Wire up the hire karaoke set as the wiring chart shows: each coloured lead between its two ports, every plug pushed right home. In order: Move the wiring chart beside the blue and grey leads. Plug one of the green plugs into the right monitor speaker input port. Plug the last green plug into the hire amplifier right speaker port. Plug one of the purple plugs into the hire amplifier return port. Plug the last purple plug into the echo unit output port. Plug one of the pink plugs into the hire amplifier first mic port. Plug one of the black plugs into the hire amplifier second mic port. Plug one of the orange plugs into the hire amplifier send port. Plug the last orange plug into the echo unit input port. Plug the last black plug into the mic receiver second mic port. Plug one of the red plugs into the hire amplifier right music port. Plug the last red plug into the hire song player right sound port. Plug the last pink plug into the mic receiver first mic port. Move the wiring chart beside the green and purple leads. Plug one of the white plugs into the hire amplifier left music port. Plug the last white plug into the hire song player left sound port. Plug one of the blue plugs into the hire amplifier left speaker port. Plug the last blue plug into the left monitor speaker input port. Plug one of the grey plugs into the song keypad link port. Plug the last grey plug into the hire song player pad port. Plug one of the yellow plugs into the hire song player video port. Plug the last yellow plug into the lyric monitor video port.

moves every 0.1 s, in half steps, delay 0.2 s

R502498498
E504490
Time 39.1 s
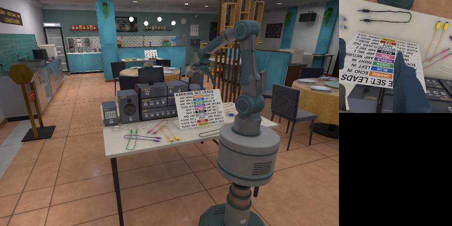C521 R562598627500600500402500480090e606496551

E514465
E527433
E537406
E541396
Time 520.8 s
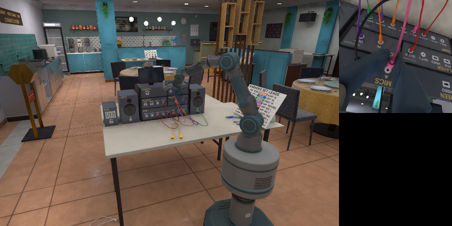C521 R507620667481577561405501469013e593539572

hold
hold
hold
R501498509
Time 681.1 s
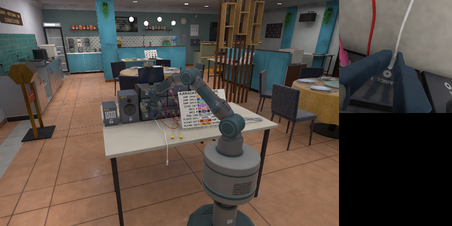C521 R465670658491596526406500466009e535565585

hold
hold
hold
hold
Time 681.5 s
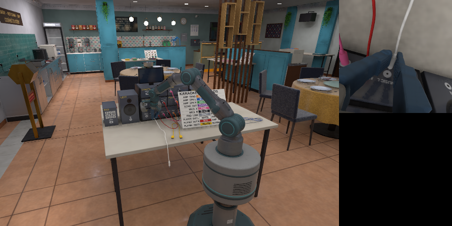C521 R465670658491596526406500466009e535565585

hold
hold
hold
hold
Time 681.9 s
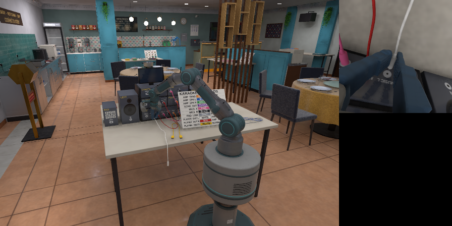C521 R465670658491596526406500466009e535565585

R502496501
R500496504
R500496506
R499496508
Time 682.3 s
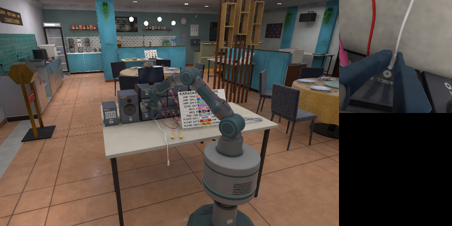C521 R465670658491596526406500466009e535565585

R499494508
R499496508
R500498506
R500498506
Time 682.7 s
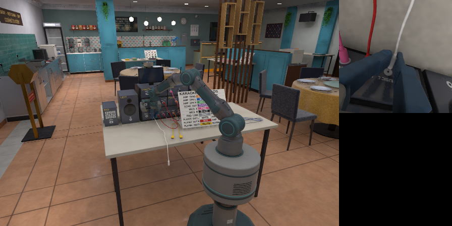C521 R464669660491596526406500466009e535566586

R500496506
R500494506
R500496504
hold
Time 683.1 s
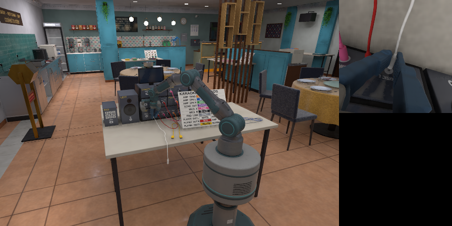C521 R464669661491596526406500466009e534567587

hold
hold
hold
hold
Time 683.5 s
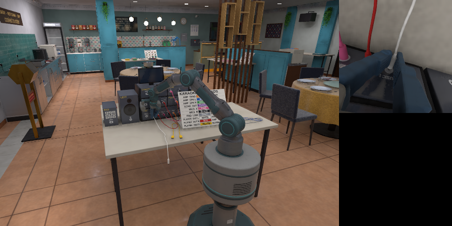C521 R464669662491596526406500466009e534568587

R500496504
R502496507
R502494507
R504494508
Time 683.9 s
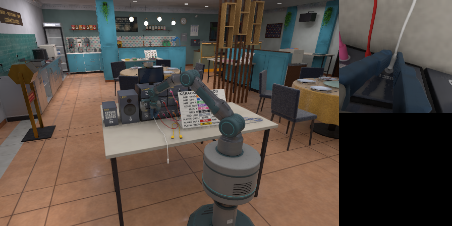C521 R464669662491596526406500466009e534568587

R503494510
R500496511
R500494511502500501500
R501494513
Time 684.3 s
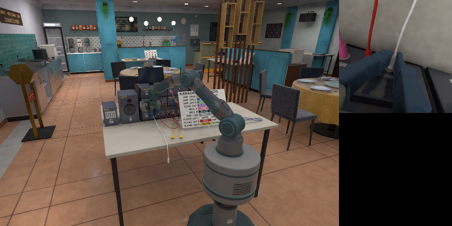C521 R463669663491596526406500465009e534569588

R501494515
R501496513
hold
hold
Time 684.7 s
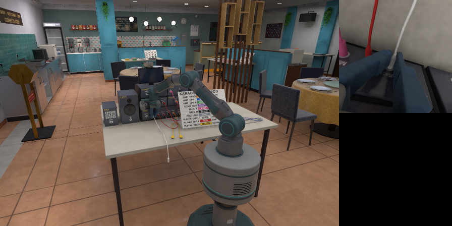C521 R463669664491596525406500465009e534570589

hold
hold
hold
hold
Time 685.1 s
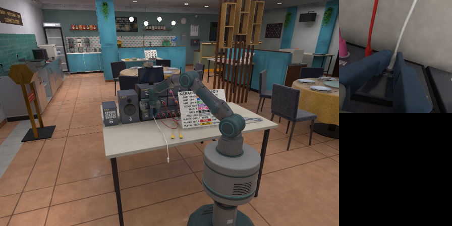C521 R463669664491596525406500465009e534570589

hold
R504496508
R505496504
R506494500
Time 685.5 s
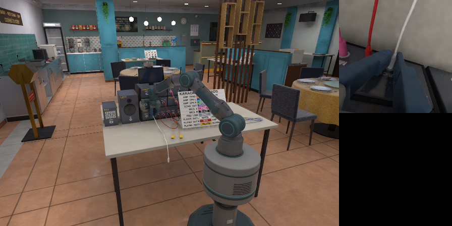C521 R463669664491596525406500465009e534570589

R508494496
hold
hold
R507494498500502500514
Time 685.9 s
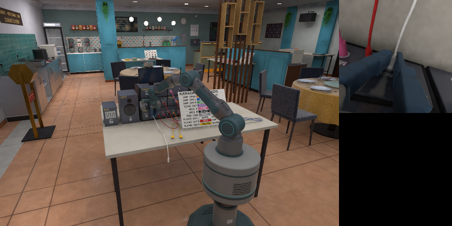C521 R463669664490596526406500465009e534569588

R507494498500502500508
hold
hold
hold
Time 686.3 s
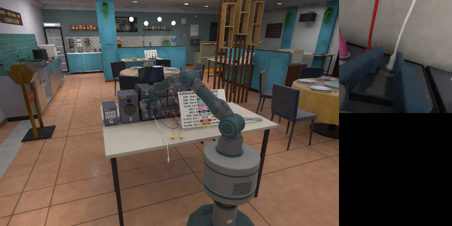C521 R463669664490596526406499465023e534569588

hold
hold
R506496496
hold
R507492494
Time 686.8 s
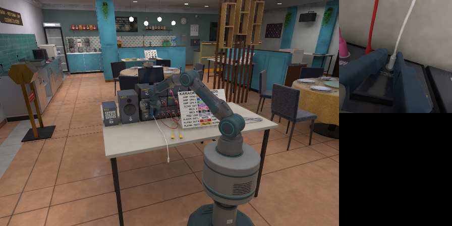C521 R463669664490596526406499465018e534568588

R507486492
R509476486
R509468482
R507474486
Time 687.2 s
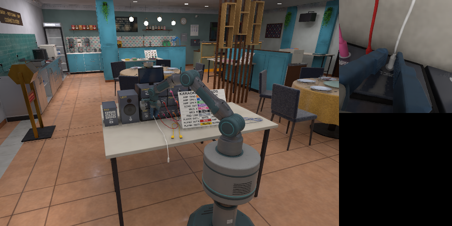C521 R463668663490596526406500465018e535568588

hold
hold
hold
R506486485503498499500
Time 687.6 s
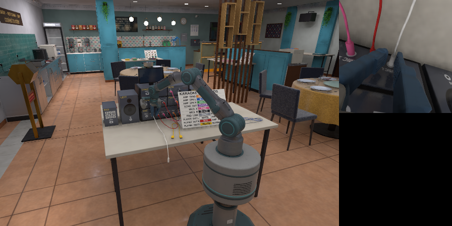C521 R464664661490596526406500466018e536565585

R509474469506498500500
R511466455515494501500
R513466449523490502500
R511470446530488501500
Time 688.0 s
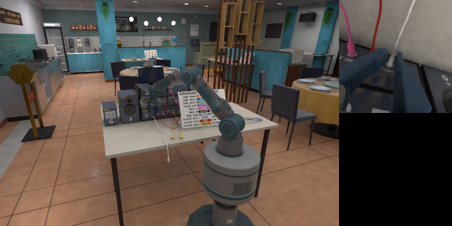C521 R465662658490596528406501465018e537562583

R508474447534486502500
R502476445535486501500
R501476444533486502504
R504476444529484499500
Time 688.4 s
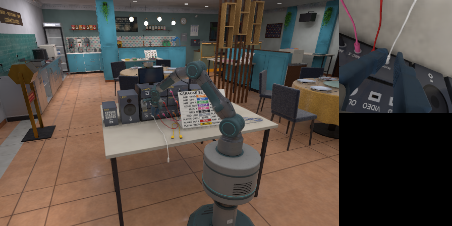C521 R467657648486588545410507458018e542551570

R507476444526480494500
R511474447521478489500
R512476449515476484500
R515476451511474479500
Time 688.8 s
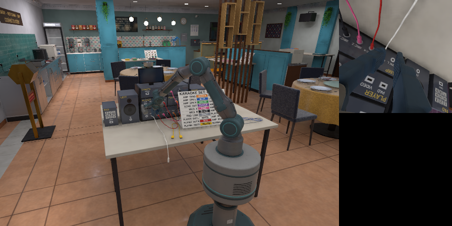C521 R467652636480577561416518449022e546544560

R516478451510474477500
R513476449510474475500
R513476446510474475500
R514476447508474477500
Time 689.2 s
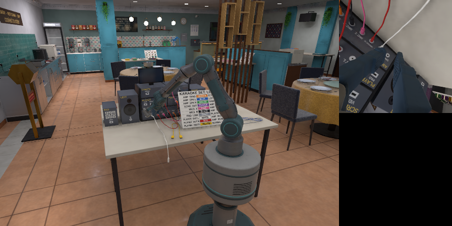C521 R470648625478573565430535438022e551540553

R515476447507474477500
R516476445509474475500
R515476443510474476500
R517476444510474477500
